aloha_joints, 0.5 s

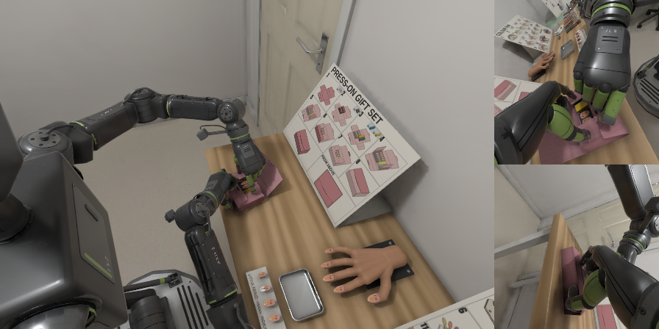R joints 44 12 -73 116 3 -68 15, 427 117 827, 59 4 -81, 36 88 30, 30, tips 16 16 107, 16 78 107, 6 44 74, -10 40 66, -21 39 59. L joints 68 42 -66 92 99 -71 -45, 481 122 845, 0 -1 -100, -4 100 -1, 49, tips 15 -3 125, 15 -92 126, 6 -44 66, -10 -42 59, -21 -40 54. Torso joints 330. Base. Camera 265 -346 1548, 27 58 -77, 90 -44 -2
[1.180, 0.738, -1.153, 1.605, 1.734, -1.243, -0.784, 0.52, 0.015, -0.003, 0.125, 0.015, -0.092, 0.126, 0.006, -0.044, 0.066, -0.010, -0.042, 0.059, -0.021, -0.040, 0.054, 0.769, 0.211, -1.266, 2.021, 0.055, -1.194, 0.258, 0.31, 0.016, 0.016, 0.107, 0.016, 0.078, 0.107, 0.006, 0.044, 0.074, -0.010, 0.040, 0.066, -0.021, 0.039, 0.059, 0.330, 0.000, 0.000, 0.000]

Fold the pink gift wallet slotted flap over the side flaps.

[1.225, 0.716, -1.135, 1.571, 1.752, -1.286, -0.769, 0.59, 0.015, 0.003, 0.125, 0.015, -0.096, 0.126, 0.006, -0.044, 0.073, -0.010, -0.041, 0.062, -0.021, -0.039, 0.056, 0.768, 0.211, -1.270, 2.016, 0.056, -1.194, 0.256, 0.31, 0.016, 0.016, 0.107, 0.016, 0.077, 0.108, 0.006, 0.044, 0.074, -0.010, 0.040, 0.066, -0.021, 0.039, 0.059, 0.330, 0.000, 0.000, 0.000]
